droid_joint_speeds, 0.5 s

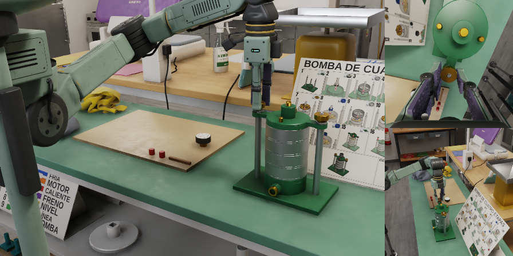R joints -10 105 71 94 73 108 166, 606 -313 215, 0 0 -100, -97 -24 0, 27. Torso joints 619. Base. Camera -210 -719 495, 75 55 -36, 58 -81 -4

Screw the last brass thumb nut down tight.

[0.00, 0.01, 0.00, 0.00, -0.01, -0.01, -0.04, 0.67, 0.000, 0.000, 0.000, 0.000]
